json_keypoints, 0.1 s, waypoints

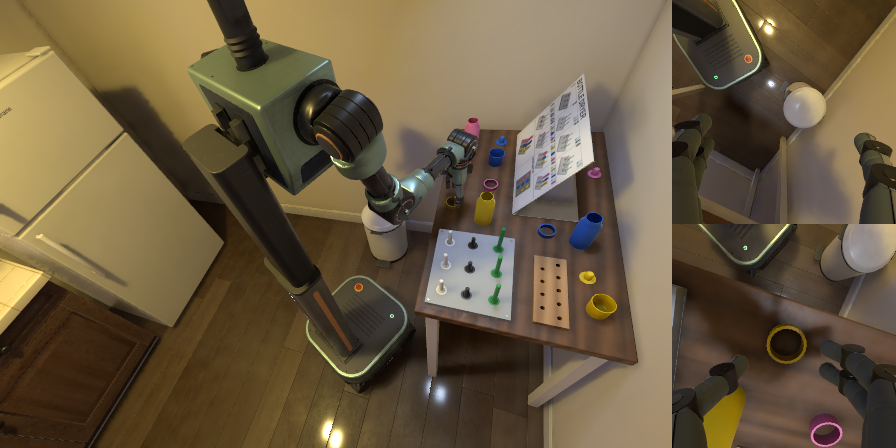R 478 -203 65, 0 5 -100, 66 75 4, 66, tips 0 -42 146, 12 41 147, -12 41 147. L 346 258 152, 0 0 -100, 50 87 0, 126, tips 0 75 145, 12 -74 147, -12 -74 147. Base. Camera -219 -645 994, 28 57 -77, 72 -66 -23
{"right": {"points": [478.6, -208.8, 184.8, 450.0, -234.9, 63.4, 506.2, -170.3, 66.5], "thumb": [0.0, -41.9, 145.5], "index": [11.5, 40.8, 146.9], "middle": [-11.5, 40.7, 146.5]}, "left": {"points": [346.1, 258.8, 272.5, 382.1, 321.7, 152.1, 309.4, 195.0, 152.8], "thumb": [0.0, 75.1, 145.5], "index": [11.5, -74.0, 146.6], "middle": [-11.5, -74.1, 146.5]}, "base": [0.0, 0.0, 0.000]}

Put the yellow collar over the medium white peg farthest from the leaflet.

{"right": {"points": [479.9, -207.4, 174.8, 451.5, -233.3, 53.3, 507.4, -168.9, 56.5], "thumb": [0.0, -41.7, 145.5], "index": [11.5, 41.2, 147.0], "middle": [-11.5, 41.1, 146.5]}, "left": {"points": [345.4, 259.0, 272.8, 381.9, 321.2, 152.2, 308.5, 194.8, 153.4]}, "base": [0.1, 0.0, 0.000]}
